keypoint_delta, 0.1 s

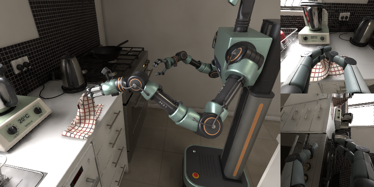R 106 452 1155, -83 26 -48, -23 -96 -13, 52, tips 0 -35 146, 12 34 147, -12 34 147. L -230 346 653, -92 29 25, 27 3 96, 0, tips 0 2 141, 12 3 141, -12 -7 145. Camera 1432, -1 49 87, 100 2 0

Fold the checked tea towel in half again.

R500500500501504500499496499t500500500i500500500m500500500 L485500503497500493499500493t500480487i500512493m500521488
